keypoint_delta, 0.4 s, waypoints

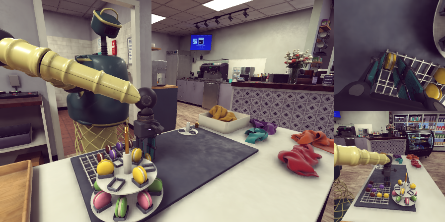R -78 333 590, 0 100 0, -79 0 -61, 33. Camera 1180, 1 24 97, 100 -2 0

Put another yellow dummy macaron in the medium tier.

R501500500473499480526499520
